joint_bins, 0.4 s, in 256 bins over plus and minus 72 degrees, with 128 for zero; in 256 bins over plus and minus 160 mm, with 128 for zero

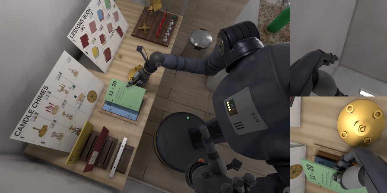R joints -18 13 18 124 29 -78 138, 431 -317 101, 83 42 -37, -22 -36 -91, 0, tips 15 40 124, 22 54 125, 7 54 125, -10 42 56, -22 42 51. L joints 8 7 -24 140 14 25 51, 319 82 620, 16 -70 70, -3 -71 -70, 96, tips 15 12 123, 21 -106 124, 4 -106 125, -13 -107 122, -28 -104 102. Torso joints 792. Camera 462 65 898, -12 -35 -93, -98 20 6

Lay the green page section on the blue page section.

128 126 127 126 129 131 127 0 128 128 128 128 128 128 128 128 128 128 128 128 128 128 128 128 128 128 128 128 128 128 255 128 128 128 128 128 128 128 128 128 128 128 128 128 128 128 128
